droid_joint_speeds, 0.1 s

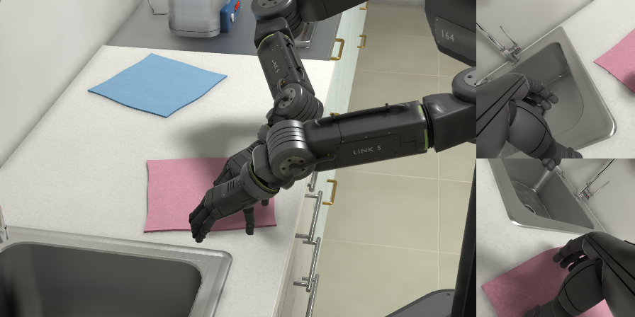R joints 68 30 -91 95 24 -71 85, 593 -80 29, 15 -1 -99, 98 -9 15, 68, tips 17 -2 105, 18 78 105, 3 79 105, -10 79 102, -24 79 90. L joints 84 12 -96 43 102 -42 -6, 706 38 96, -4 -12 -99, -83 56 -4, 66, tips 13 0 105, 18 -78 105, 3 -78 105, -10 -80 102, -23 -80 90. Torso joints 801. Camera 1226 911 886, -45 -71 -54, -84 55 -2

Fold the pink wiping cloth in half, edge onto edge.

[0.00, 0.50, 0.10, 0.27, 0.18, -0.07, 0.23, 0.17, -0.022, 0.011, 0.000, 0.000, 0.000, 0.000, 0.000, 0.000, 0.000, 0.000, 0.000, 0.000, 0.000, 0.000, 0.000, -0.01, -0.32, -0.26, 0.07, -0.32, 0.20, 0.71, 0.18, 0.000, 0.000, 0.000, 0.000, 0.000, 0.000, 0.000, 0.000, 0.000, 0.000, 0.000, 0.000, 0.000, 0.000, 0.000, 0.009]
